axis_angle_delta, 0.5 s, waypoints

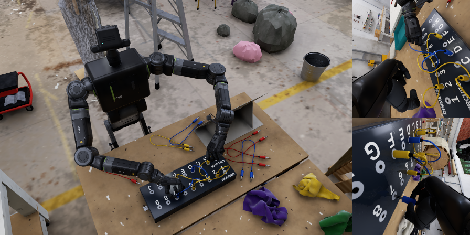R 618 24 101, 75 -1 -66, 0 100 -2, 3, tips 17 34 106, 18 58 109, 6 45 63, -10 42 56, -22 42 51. L 577 269 219, 41 10 -91, -25 97 0, 17, tips 17 -24 107, 17 -69 108, 6 -43 74, -10 -41 66, -22 -39 59. Base. Camera 1092 -207 1365, -57 28 -77, 47 88 -3

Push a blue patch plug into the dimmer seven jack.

right position: -0.9 -0.2 -3.1; rotation: 0.48 0.87 0.03 2.0; gripper: 0.0; thumb: 0.3 1.8 -1.0; index: 0.4 -1.7 -1.1; middle: 0.0 0.0 0.0; ring: 0.0 -0.1 0.1; little: 0.1 -0.1 0.1
left position: -0.1 0.0 0.1; rotation: 0.89 0.45 0.01 0.1; gripper: 1.7; thumb: 0.0 0.0 0.0; index: 0.1 0.0 0.0; middle: 0.0 0.0 0.0; ring: 0.0 0.0 0.0; little: 0.0 0.0 0.0
base: 0.0 0.0 0.0
